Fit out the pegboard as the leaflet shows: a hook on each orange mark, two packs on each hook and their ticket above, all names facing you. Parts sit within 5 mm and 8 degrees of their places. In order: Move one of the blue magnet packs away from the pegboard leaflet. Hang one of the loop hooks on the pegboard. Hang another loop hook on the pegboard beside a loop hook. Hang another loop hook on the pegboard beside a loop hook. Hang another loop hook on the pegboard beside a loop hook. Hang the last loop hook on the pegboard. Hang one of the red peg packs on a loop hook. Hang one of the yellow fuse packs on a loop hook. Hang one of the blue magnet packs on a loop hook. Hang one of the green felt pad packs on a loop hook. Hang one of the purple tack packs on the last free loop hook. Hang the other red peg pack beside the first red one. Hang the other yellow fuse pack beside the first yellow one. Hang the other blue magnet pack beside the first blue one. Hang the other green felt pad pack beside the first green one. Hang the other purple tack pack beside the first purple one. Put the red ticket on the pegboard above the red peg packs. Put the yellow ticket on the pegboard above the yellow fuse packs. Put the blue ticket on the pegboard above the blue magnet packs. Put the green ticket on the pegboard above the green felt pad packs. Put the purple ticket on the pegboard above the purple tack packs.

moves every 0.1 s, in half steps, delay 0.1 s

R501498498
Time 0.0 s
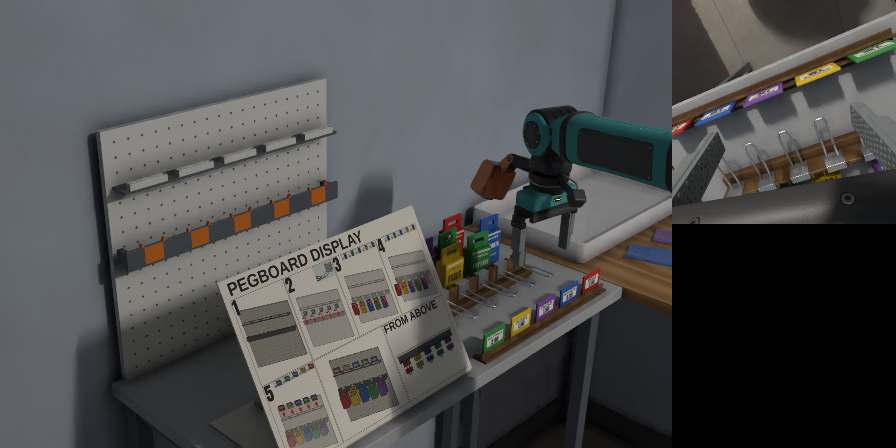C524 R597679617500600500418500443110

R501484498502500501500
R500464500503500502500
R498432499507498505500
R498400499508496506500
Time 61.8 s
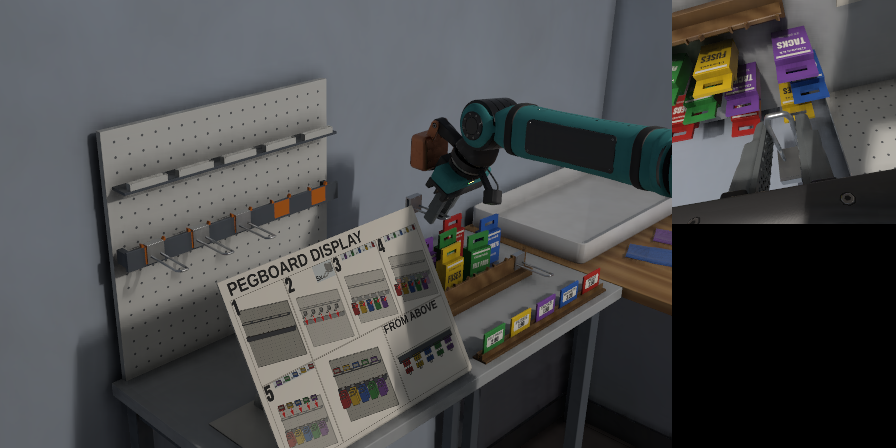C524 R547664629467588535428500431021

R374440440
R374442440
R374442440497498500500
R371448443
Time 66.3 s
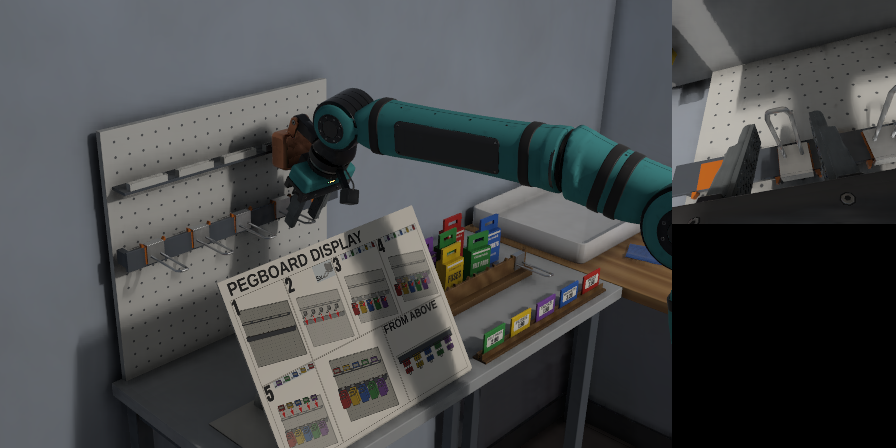C524 R489658612467588534428500431044

R578450497
R602468512
R622492529
R632510541
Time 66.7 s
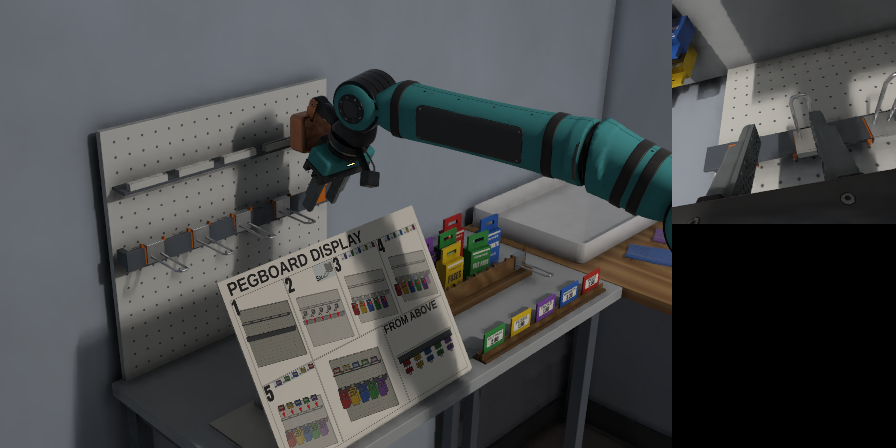C524 R496651611467588534428500431044

R634524548
R634532551
R634538551
R634540551
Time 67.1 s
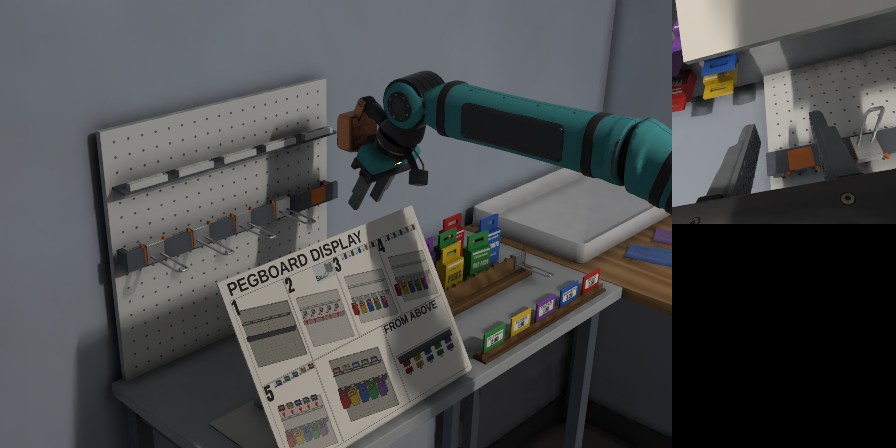C524 R516652617467588534428500431044

R634542551
R634544551503500500500
R632546550
R631546549
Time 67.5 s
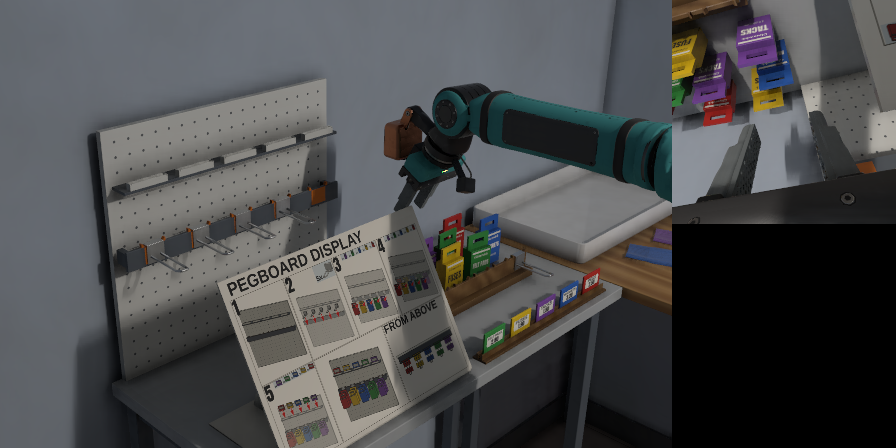C524 R539660627467588534428499431044

R632546547
R632548547
R632546548
R632548548
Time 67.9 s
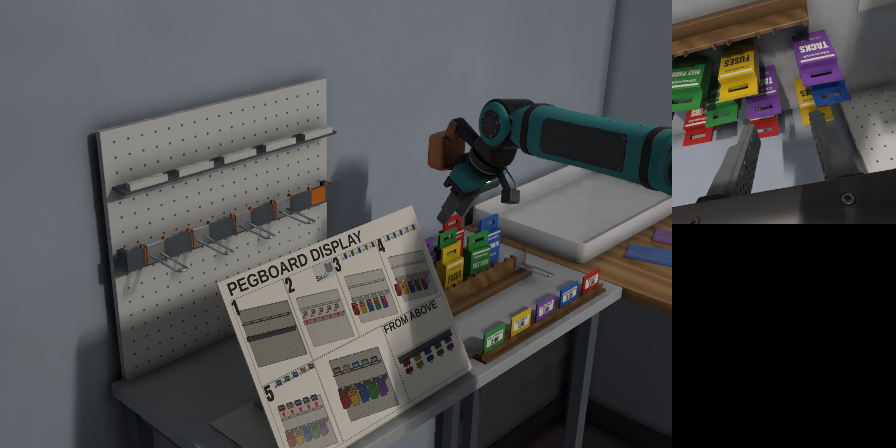C524 R560668635466588534428500430044

R631550546
R631550546
R629552548
R629554548
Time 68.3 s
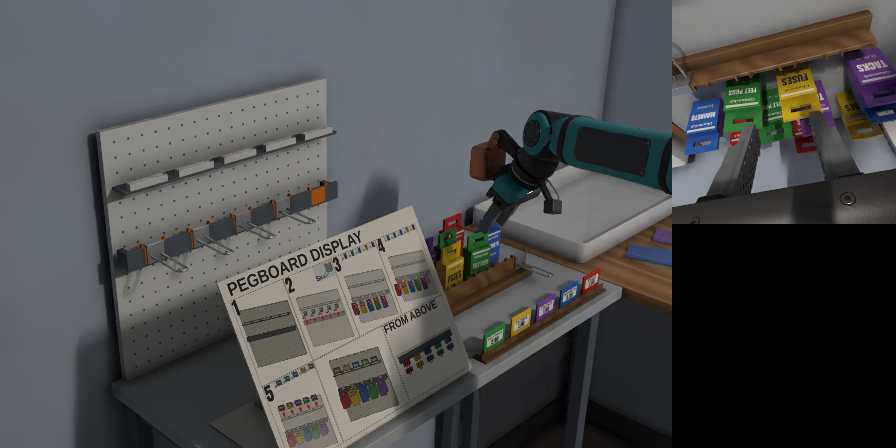C524 R580676642466588534428500430044

R627558548
R620562546
R605564541
R588564535
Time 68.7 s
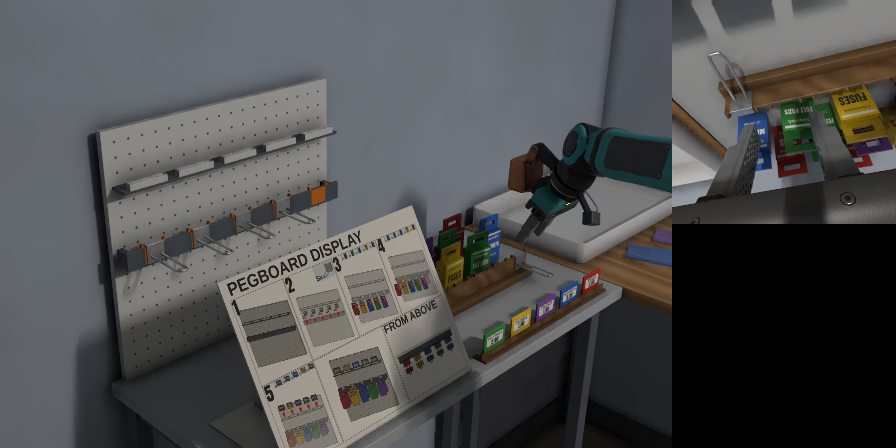C524 R600685650466588534428500430044

R564554529
R543544519
R524526510
hold
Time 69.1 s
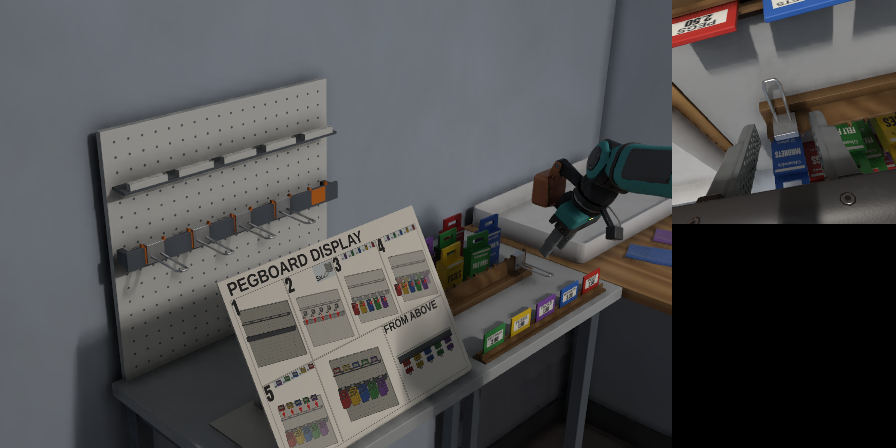C524 R612694655466588534428500431044

hold
hold
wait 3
R496498496501500501500
hold
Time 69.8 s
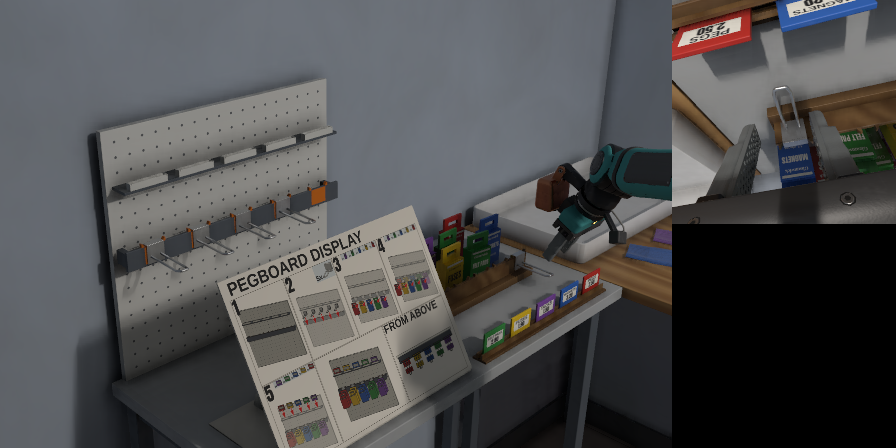C524 R613696656467588535428500431044

hold
hold
hold
R493514504
R485534513
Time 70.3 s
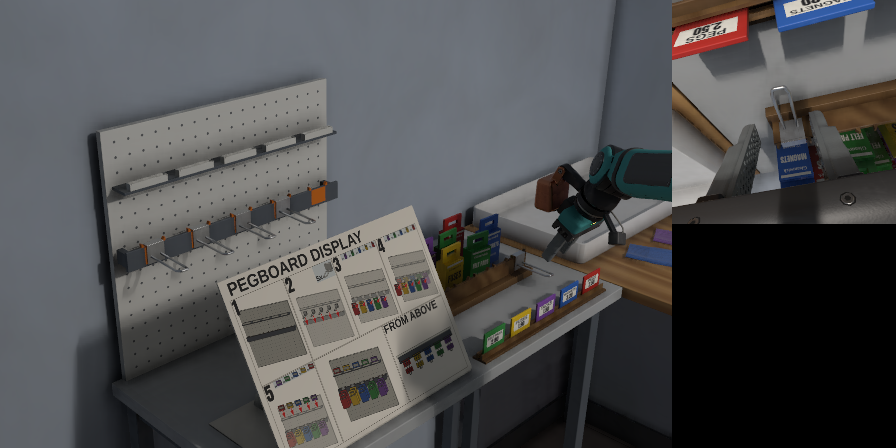C524 R613696656466587535428500431044

R476556522
R472566526
R475562523
R479550519
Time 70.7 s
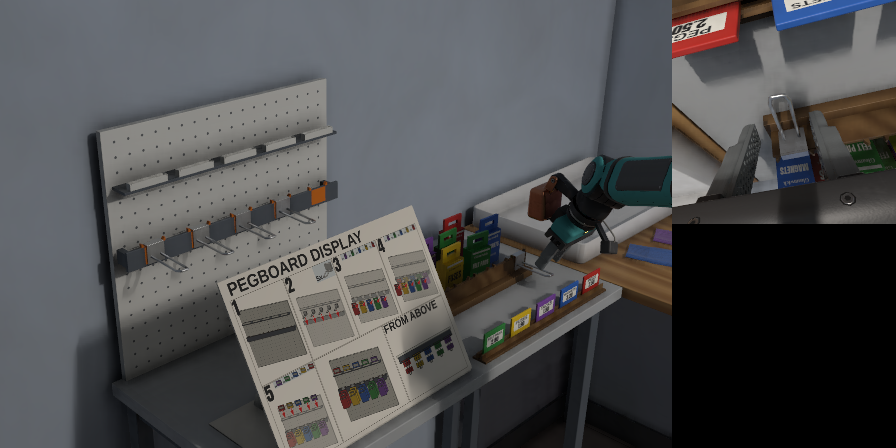C524 R610703659466587535428500431044

R486530512
hold
hold
R499500499
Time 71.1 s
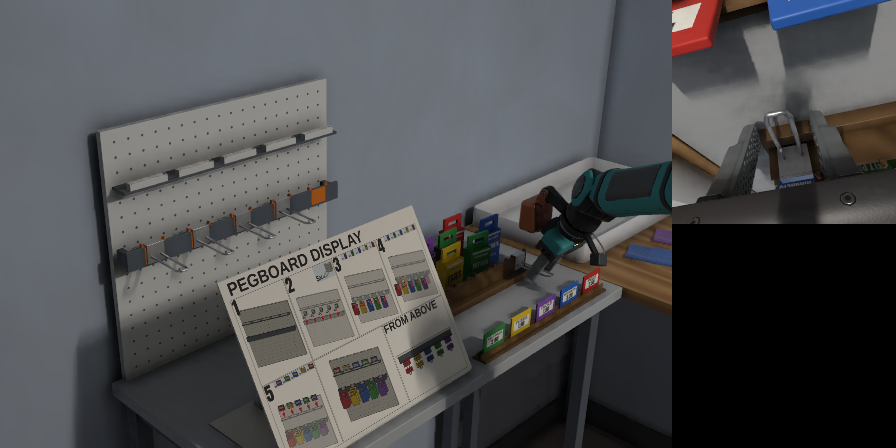C524 R607710662466587535428500431044

hold
hold
R500498497500500500468
hold
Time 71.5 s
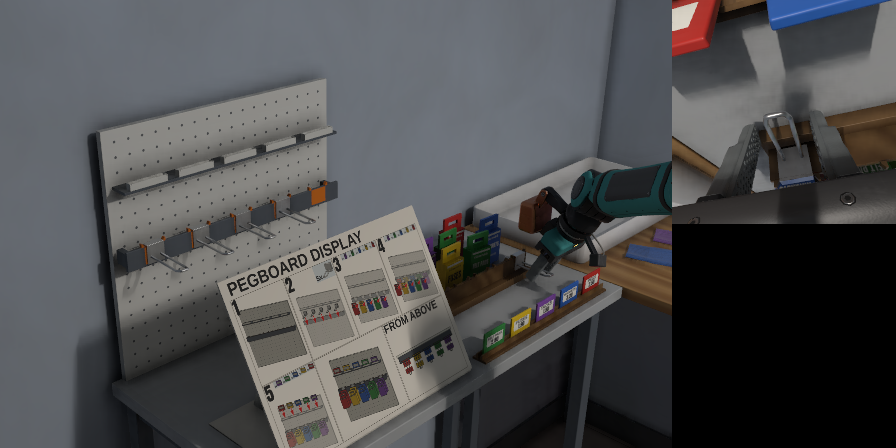C524 R607710662466587535428500431044

hold
hold
R500494497
R500478497
R500458497
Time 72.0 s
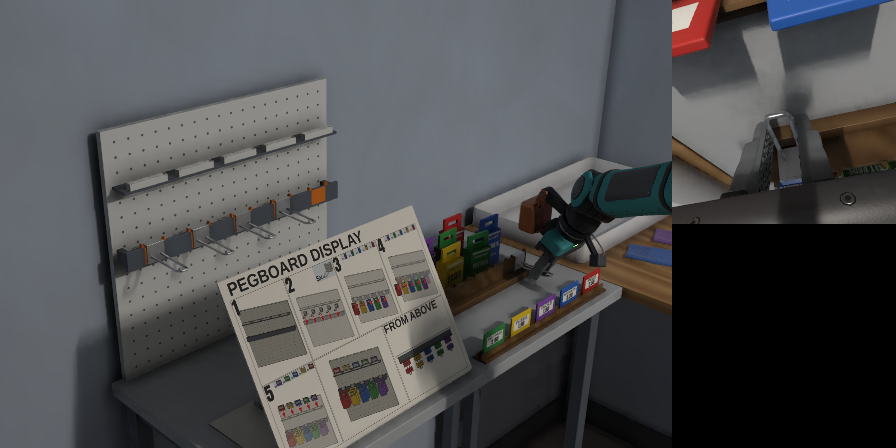C524 R607710662466587535428500431021

R500438497
R496424496
R481410490
R461396482
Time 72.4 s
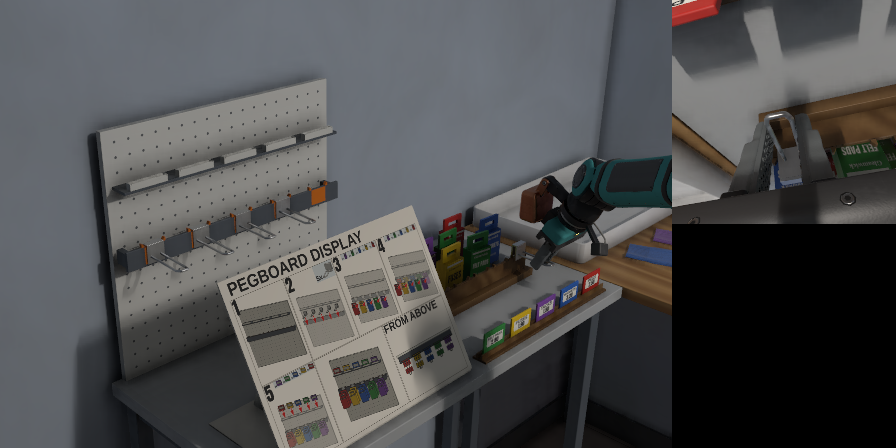C524 R607703661466587535428500431021

R437396470
R416402461
R399412452
R389420448500500500500
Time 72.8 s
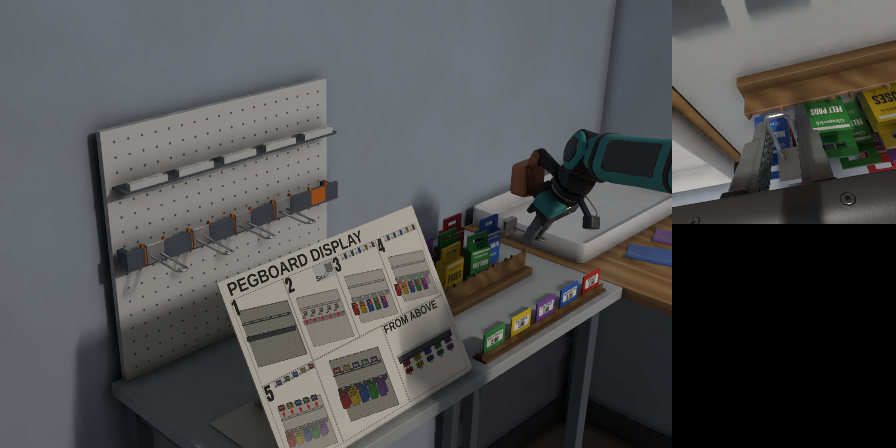C524 R599688658467587535428500431021

R384426447
R382430447
R381432445
R380432446
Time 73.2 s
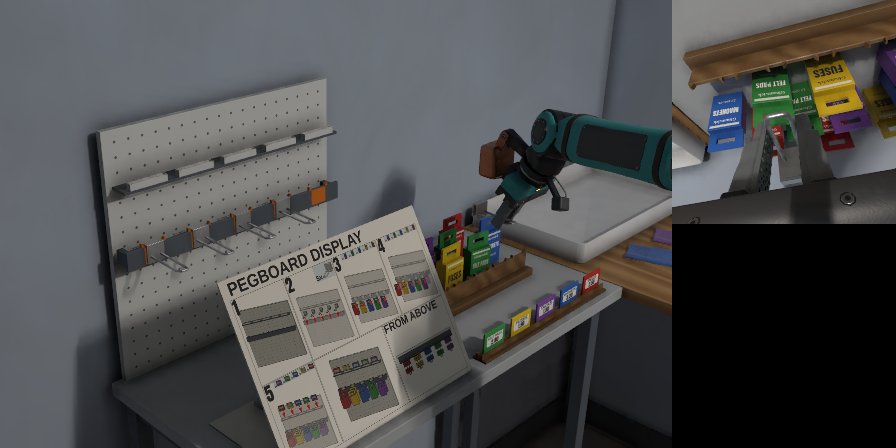C524 R582676651467588535428501431021

R381436445
R380436446499500499500
R380438446
R380436446
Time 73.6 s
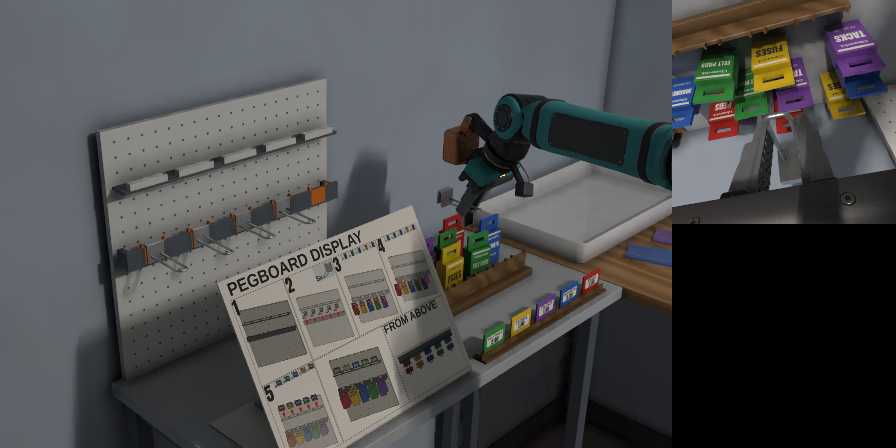C524 R565667643467588535428501431021

R380438446
R378438445
R377442446
R374444449
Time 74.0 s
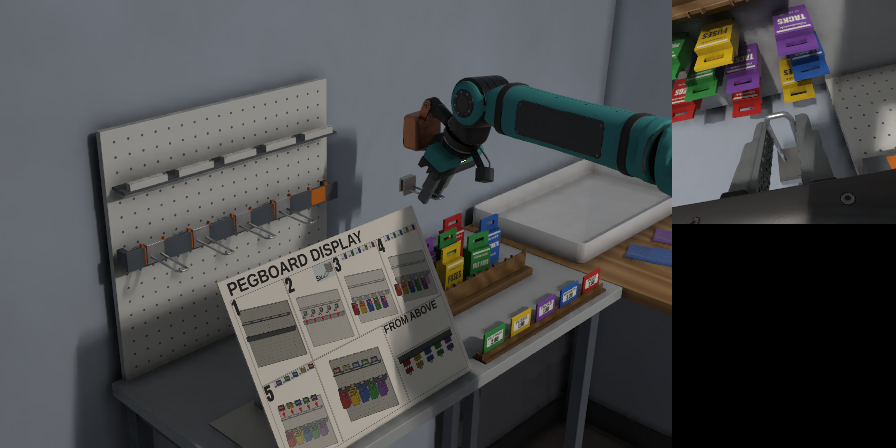C524 R544657634468588535427501431021

R373450454499498501500
R372456458
R380474469
R393488478
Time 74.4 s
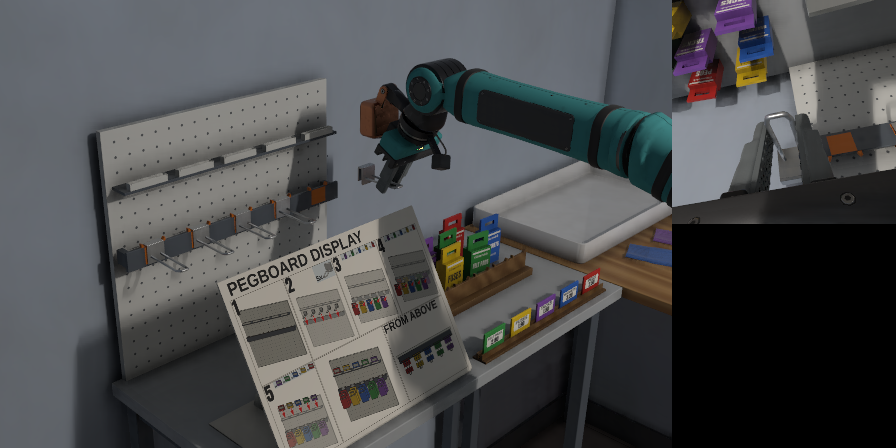C524 R524649627468588534428501431021

R418502490
R442508497
R468506502
R486502500
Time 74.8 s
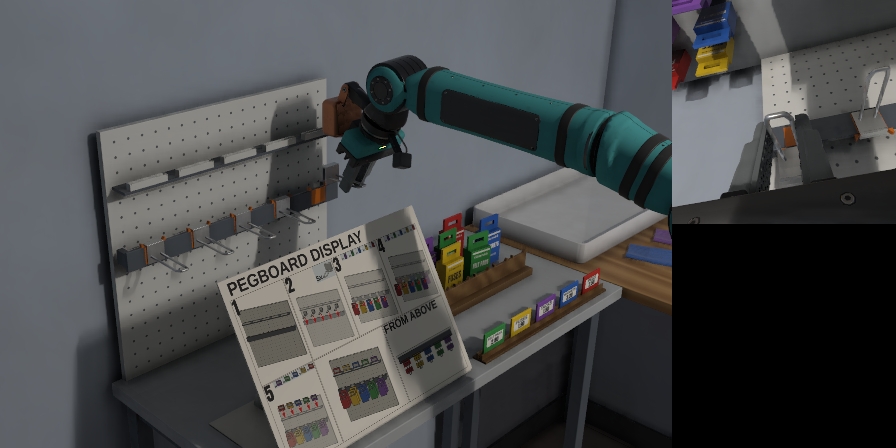C524 R509648625468588534428501431021

hold
hold
R501498499
hold
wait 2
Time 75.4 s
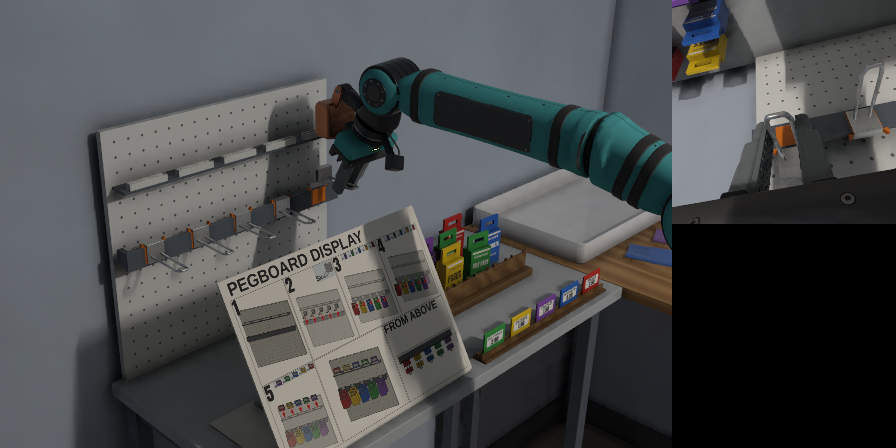C524 R507649625468588534428500430021

R504498501
hold
R506498500
hold
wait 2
